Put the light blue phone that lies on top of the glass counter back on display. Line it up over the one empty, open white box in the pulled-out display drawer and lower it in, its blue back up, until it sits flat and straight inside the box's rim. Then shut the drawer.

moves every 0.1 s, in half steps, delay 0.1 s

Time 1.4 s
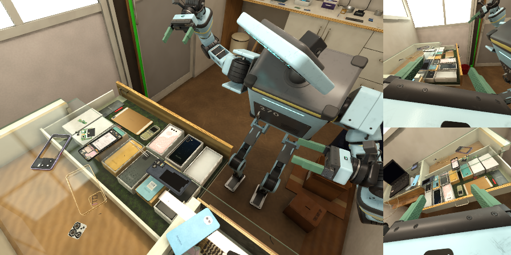C546 R483598471459549423421524557110e531636543 L580616342415511552553531579110e667675322

hold
L491502495501496496500
L477506487504488491500
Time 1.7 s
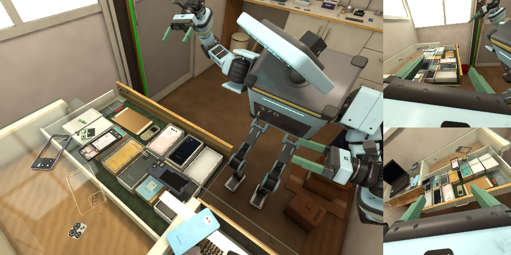C546 R483598471459549423421524557110e531636543 L580616342415511552553531579110e667675322

L460512481505480487500
L450516475507474481500
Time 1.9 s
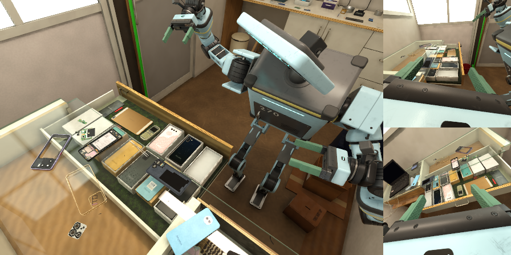C546 R483597471459549423421524557110e531636543 L577617340413514547549528582110e667674321

L445516469506470479500
L444516468506470479500
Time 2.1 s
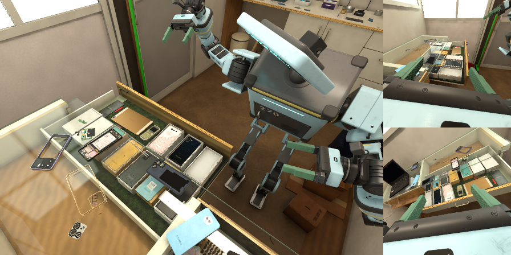C546 R483597471459549423421524557110e531636543 L571619337410520539543522588110e666671319

L444516468508470479500
L444518468508470478500
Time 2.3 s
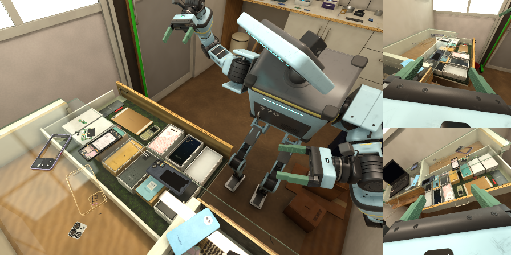C546 R483597471459549423421524557110e531636543 L565620334408526529534516593110e664667317

L445518469507470477500
L445518471506470479500
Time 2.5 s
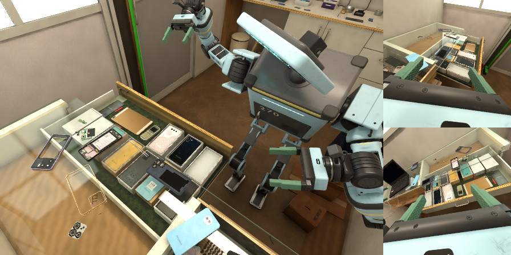C546 R483597471459549423421524557110e531636543 L559622330408533520525511596110e660664315

L447518471508468479500
L447518470508468478500
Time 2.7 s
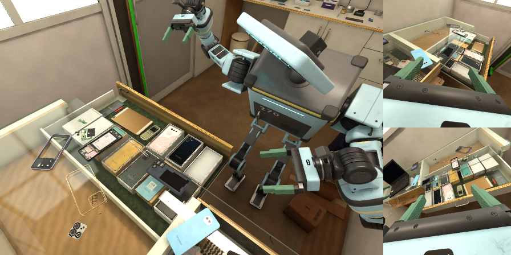C546 R483597471459549423421524557110e531636543 L553624327409540510514507599110e655660314

L447516470507470477500
L447516470506470479500
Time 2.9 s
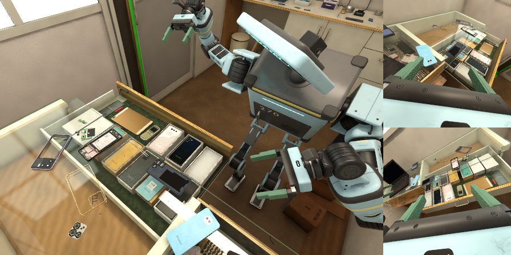C546 R483597471459549423421524557110e531636543 L547626323412547501503503600110e649657313

L449518470506470479500
L449518470506470479500
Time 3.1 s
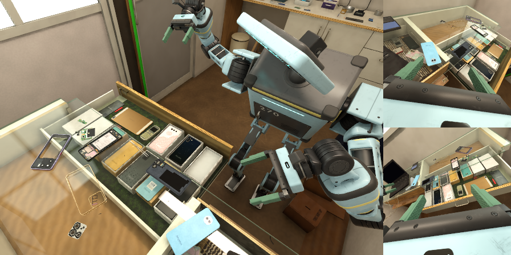C546 R483598471459549423421524557110e531636543 L541628320416554493492500600110e643653312

L449518470508470478500
L449518472508470478500
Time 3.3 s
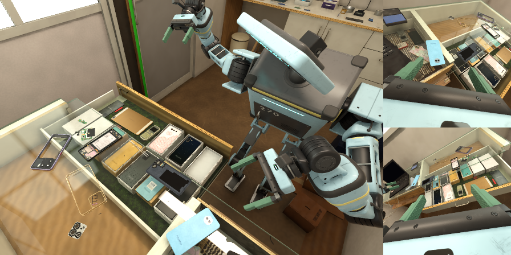C546 R483597471459549423421524557110e531636543 L536630317422561486481499598110e636649313

L449522472506470479500
L447528470506470479500
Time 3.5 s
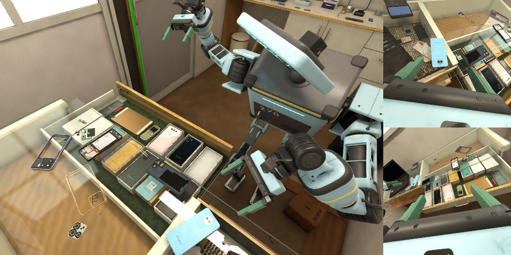C546 R483597471459549423421524557110e531636543 L530632314430568480470497595110e629645314

L444540468508470479500
L442552467508472479500
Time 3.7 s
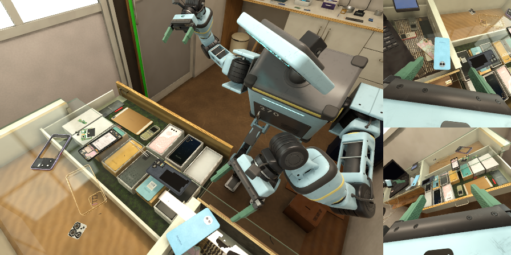C546 R483597471459549423421524557110e531636543 L524636310438574474459498591110e622641317

L447562470504476482500
L459564474502484488500
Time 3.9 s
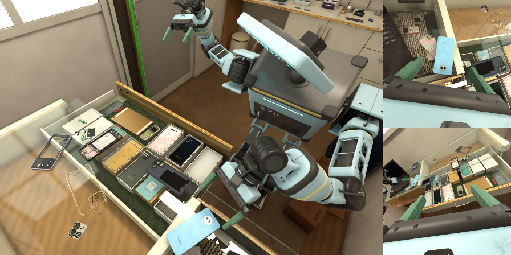C546 R483598471459549423421524557110e531636543 L518642306447580470449499586110e615638320

L471558481501492496500
L481546489501496498500
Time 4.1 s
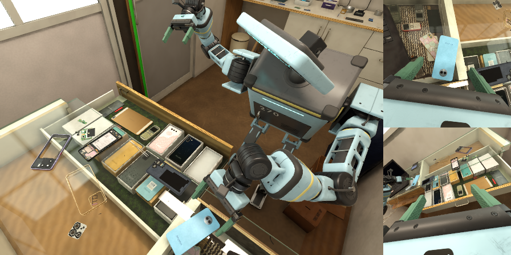C546 R483598471459549423421524557110e531636543 L514649304452582468445500583110e610637323

L489530494
hold
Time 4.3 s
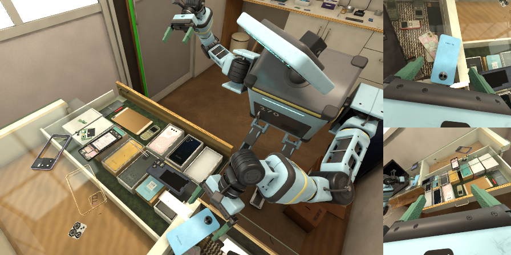C546 R483597471459549423421524557110e531636543 L513653303453582468444500583110e609639325

L500502500
hold
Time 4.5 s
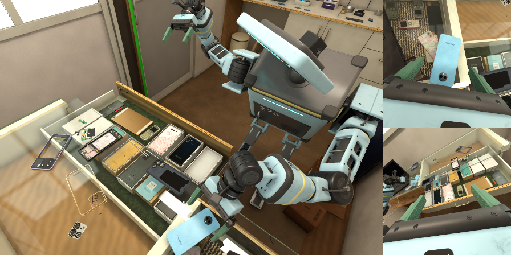C546 R483597471459549423421524557110e531636543 L512654303453582468444500583110e609639325

hold
L495512496499502502480
L492522493
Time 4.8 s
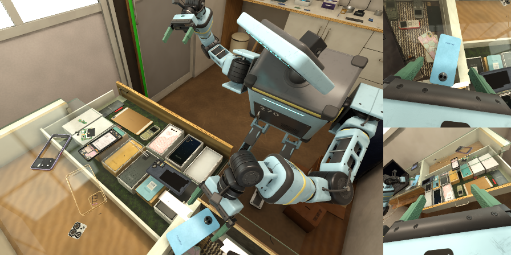C546 R483597471459549423421524557110e531636543 L512654303453582468444500583110e609639325

L491530490
L490532492500502500500
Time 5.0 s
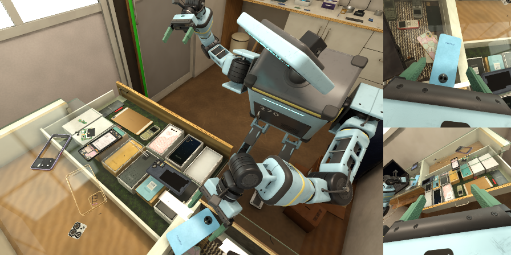C546 R483597471459549423421524557110e531636543 L512656302452582468445500583092e609641325

L493532495
L496526499
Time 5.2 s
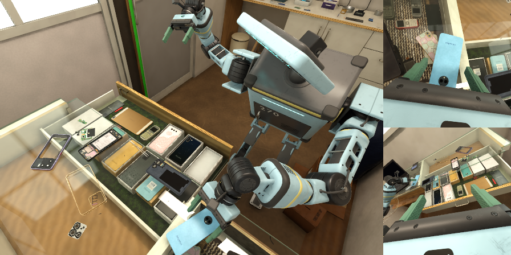C546 R483597471459549423421524557110e531636543 L510660301452582468445500584090e609642326

L498518499
L500512500
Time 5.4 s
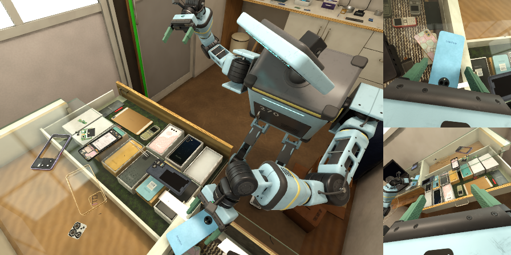C546 R483597471459549423421524557110e531636543 L510663301452582469445500584090e609643326

hold
hold
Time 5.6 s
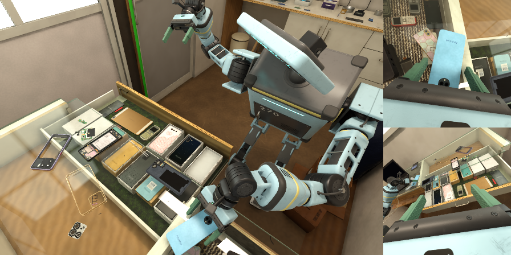C546 R483597471459549423421524557110e531636543 L510664301452582468445500584090e609644326

L500500500500500500471
hold
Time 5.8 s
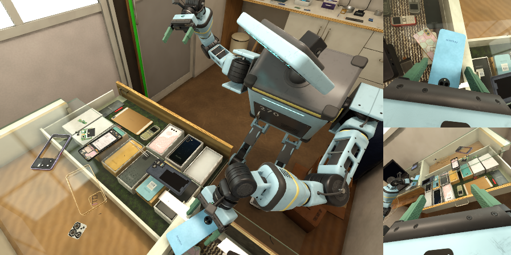C546 R483597471459549423421524557110e531636543 L510664301452582468445500584090e609644326

hold
hold
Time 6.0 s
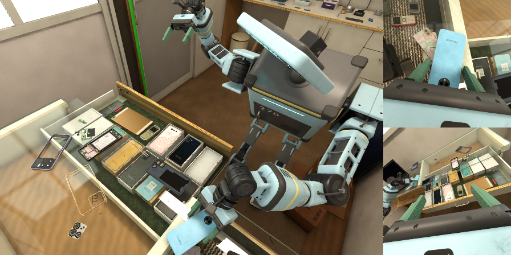C546 R483597471459549423421524557110e531636543 L510664301452582468445500584072e609644326

hold
hold
L501484503
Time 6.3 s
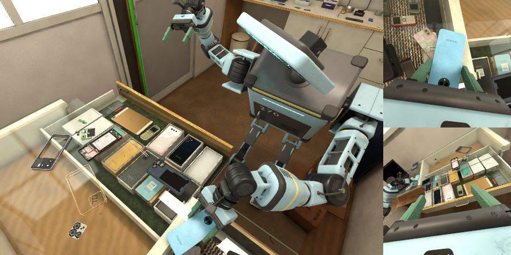C546 R483597471459549423421524557110e531636543 L510664301452582468445500584071e609644326

L503468510
L504456529502496501500e492488504
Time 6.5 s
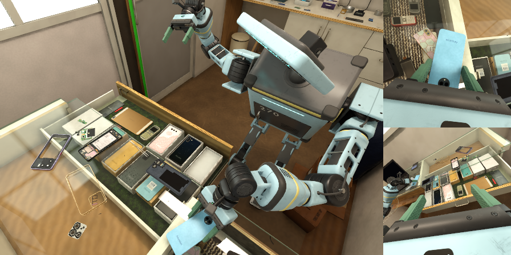C546 R483598471459549423421524557110e531636543 L510664301452582468445500584071e609644326

L506460552502492501500e491496507
L509476578500490500500e489508511
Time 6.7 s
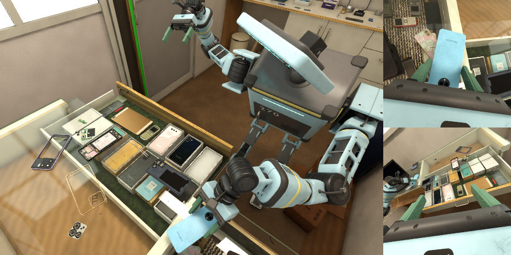C546 R483597471459549423421524557110e531636543 L511659304452582469444499583071e608642326

L515494597500486500500e488514515
L516502606500484500500e489500511
